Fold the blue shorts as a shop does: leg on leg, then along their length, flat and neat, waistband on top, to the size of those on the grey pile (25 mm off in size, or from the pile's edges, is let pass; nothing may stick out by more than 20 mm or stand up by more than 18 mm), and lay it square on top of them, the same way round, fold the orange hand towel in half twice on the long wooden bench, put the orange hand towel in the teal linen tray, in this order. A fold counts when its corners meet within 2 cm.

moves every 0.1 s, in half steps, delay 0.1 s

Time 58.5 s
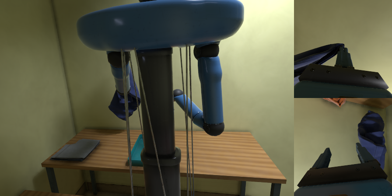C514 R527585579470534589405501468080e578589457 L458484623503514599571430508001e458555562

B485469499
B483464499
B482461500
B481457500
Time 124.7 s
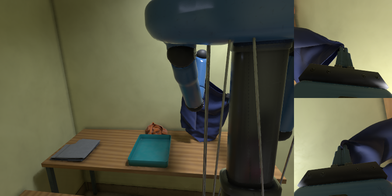C514 R646586571519520596460591489004e640589437 L583531593498539592525411538001e561569493

hold
hold
hold
hold
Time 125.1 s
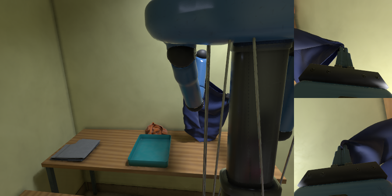C514 R646586571519520596460591489004e640589437 L584531593498539592525411538001e561569493

hold
hold
hold
hold
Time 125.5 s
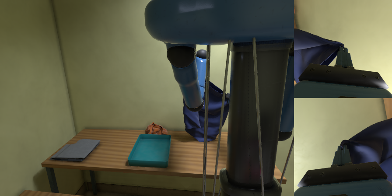C514 R646586571519520596460591489004e640589437 L584531593498539592525411538001e561569493

hold
hold
hold
hold
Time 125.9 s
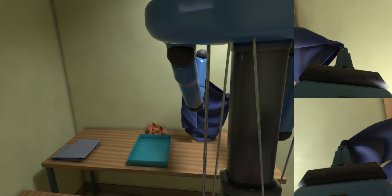C514 R646586571519520596460591489004e640589437 L584531593498539592525411538001e561569493

hold
hold
hold
hold
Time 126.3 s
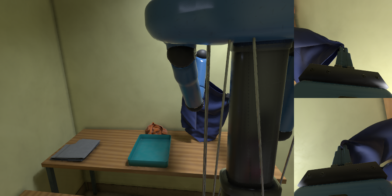C514 R646586571519520596460591489004e640589437 L584531593498539592525411538001e561569493

hold
hold
hold
hold
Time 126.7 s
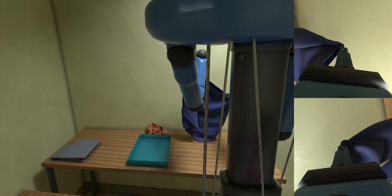C514 R646586571519520596460591489004e640589437 L584531593498539592525411538001e561569493

hold
hold
hold
hold
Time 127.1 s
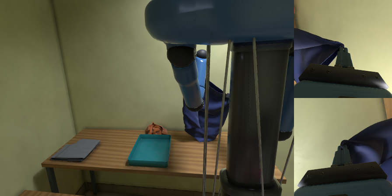C514 R646586571519520596460591489004e640589437 L584531593498539592525411538001e561569493

hold
hold
hold
hold
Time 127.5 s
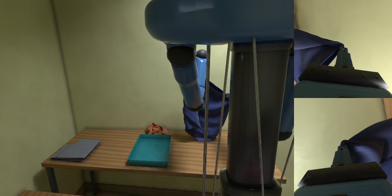C514 R646586571519520596460591489004e640589437 L584531593498539592525411538001e561569493

hold
hold
hold
hold
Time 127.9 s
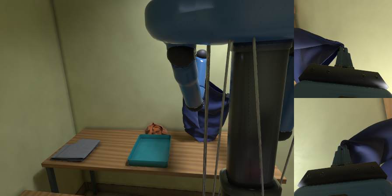C514 R646586571519520596460591489004e640589437 L584531593498539592525411538001e561569493

hold
hold
hold
hold
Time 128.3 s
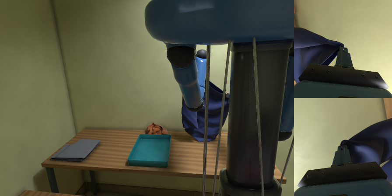C514 R646586571519520596460591489004e640589437 L584531593498539592525411538001e561569493

hold
hold
hold
hold
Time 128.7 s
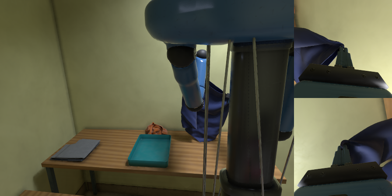C514 R646586571519520596460591489004e640589437 L584531593498539592525411538001e561569493

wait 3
R503494500 L498498499501500498500
R507488501500500497500
R514478501497500495500 L499498502502502497500
R520468503495498493500 L499498504501502496500
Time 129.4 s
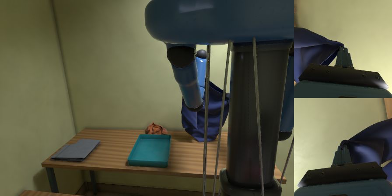C514 R646585572519520596461591489004e640589437 L583531593499539592525411538001e561569493

R525460507496498492500 L496500505502502494500
R527456508496498492500 L496500505502504494500
R524456509495498491500 L496500505502504494500
R521456509495498491500 L496496505502502494500
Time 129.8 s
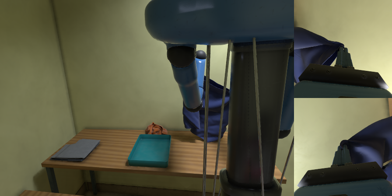C514 R651577573519523596466593485004e641588441 L583531594503538592522410537001e560570493

R523454510495498491500 L496498505502502494500
R523452510495498491500 L495498506503504492500
R523452510496498492500 L496500505502504491500
R520452510496498492500 L496500505501504493500
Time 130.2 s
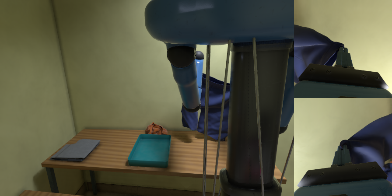C514 R656568575519525595472594481004e642586447 L582531596506537593518408535001e558570494

R515452510493498492500 L495500506502502494500
R514450508495498491500 L495500506502502494500
R515450510495498491500 L495500506502504494500
R514450511495498491500 L495500506501504496500
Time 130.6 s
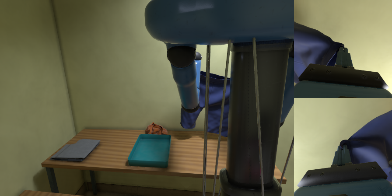C514 R660557578519528594479595476004e644583455 L581532598511536593514407534001e556571494

R513448510495498491500 L493500505499502494500
R511448509493498492500 L495500503501502493500
R510448510493498492500 L495500503502502494500
R508450509495498491500 L495500503501502496500
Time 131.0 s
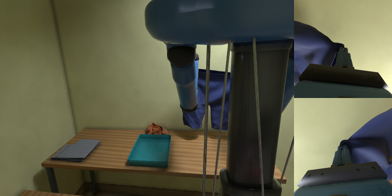C514 R663546580519531593486595471004e645579464 L580532599515535592510406534001e554571494

R505454507496498492500 L495500503501502496500
R503460505497498495500 L496498502501502496500
R503470505498498496500 L496498502
R502482504498500496500 L497498500
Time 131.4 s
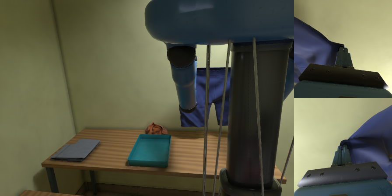C514 R664536582519534592492594467004e647573473 L580532600518534592507406533001e553571494

L498498499500500500500
R501496498
hold
hold
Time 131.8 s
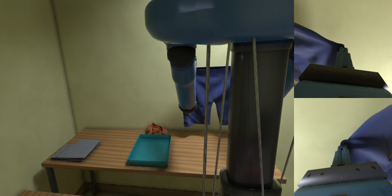C514 R664534583519535592493594466004e647572475 L580532600519534592507406534001e552571495

hold
hold
hold
hold
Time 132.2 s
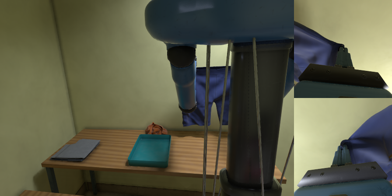C514 R664534583519535592493594466004e647572475 L580532600519534592507406534001e552571495

hold
hold
hold
hold
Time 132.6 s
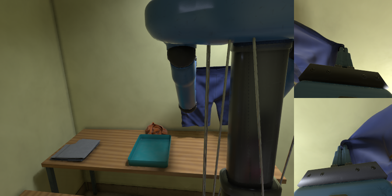C514 R664534583519535592493594466004e647572475 L580532600519534592507406534001e552571495

hold
hold
hold
hold
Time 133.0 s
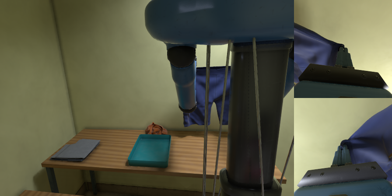C514 R664534583519535592493594466004e647572475 L580532600519534592507406534001e552571495

hold
hold
hold
hold
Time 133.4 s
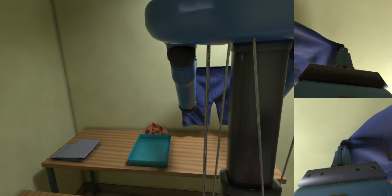C514 R664534583519535592493594466004e647572475 L580532600519534592507406534001e552571495

hold
hold
hold
hold
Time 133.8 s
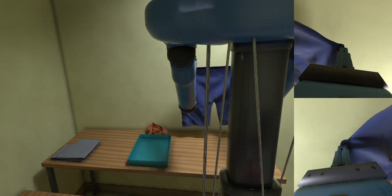C514 R664534583519535592493594466004e647572475 L580532600519534592507406534001e552571495

hold
hold
hold
hold
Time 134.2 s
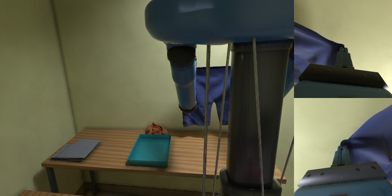C514 R664534583519535592493594466004e647572475 L580532600519534592507406534001e552571495

hold
hold
hold
hold
